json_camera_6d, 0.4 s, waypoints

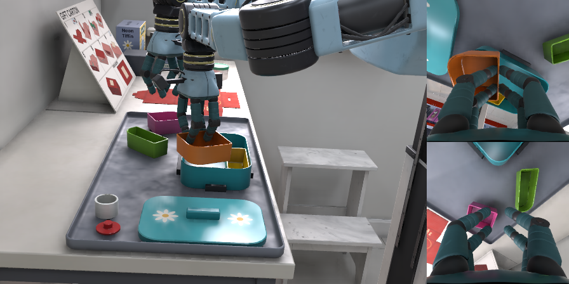R -114 -123 1125, -9 94 33, -70 18 -70, 22, tips 19 -19 130, 19 19 131, -19 19 131, -19 -19 131. L -32 -13 963, -3 95 30, -45 -28 84, 0, tips 19 7 130, 19 -6 131, -19 -6 131, -19 7 130. Base. Camera 422, 6 -93 -36
{"right": {"position": [-0.114, -0.123, 1.125], "rotation": [0.712, 0.290, -0.639, -0.696, 0.177, -0.696], "gripper": 0.022, "thumb": [0.019, -0.019, 0.130], "index": [0.019, 0.019, 0.131], "middle": [-0.019, 0.019, 0.131], "ring": [-0.019, -0.019, 0.131]}, "left": {"position": [-0.032, -0.013, 0.963], "rotation": [-0.891, 0.115, -0.440, -0.454, -0.284, 0.845], "gripper": 0.000, "thumb": [0.019, 0.007, 0.130], "index": [0.019, -0.006, 0.131], "middle": [-0.019, -0.006, 0.131], "ring": [-0.019, 0.007, 0.130]}, "base": [0.000, 0.000, 0.000]}

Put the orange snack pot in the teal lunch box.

{"right": {"position": [-0.114, -0.123, 1.125], "rotation": [0.712, 0.290, -0.639, -0.696, 0.177, -0.696], "gripper": 0.022, "thumb": [0.019, -0.019, 0.130], "index": [0.019, 0.019, 0.131], "middle": [-0.019, 0.019, 0.131], "ring": [-0.019, -0.019, 0.131]}, "left": {"position": [-0.019, -0.012, 0.974], "rotation": [-0.987, 0.001, -0.161, -0.154, -0.299, 0.942], "gripper": 0.000, "thumb": [0.019, -0.005, 0.124], "index": [0.019, 0.017, 0.117], "middle": [-0.019, 0.017, 0.116], "ring": [-0.019, -0.016, 0.117]}, "base": [0.000, 0.000, 0.000]}
